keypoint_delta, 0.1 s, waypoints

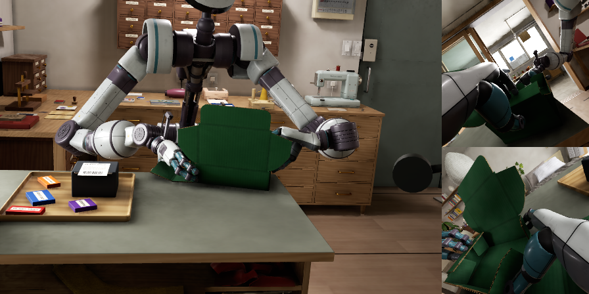R -30 464 1574, 92 37 -10, -11 0 -99, 119, tips 19 -41 132, 30 158 132, 6 152 139. L 172 422 1552, -65 76 -2, 76 65 2, 53, tips 21 -22 153, 30 -94 154, 5 -96 155. Base. Camera 1361, 1 24 97, 100 -6 0

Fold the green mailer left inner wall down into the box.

R500501498499500502500500502t500502502i501498502m500499501 L502501499497497501503503501t501500500i500499500m501501500 B500500500
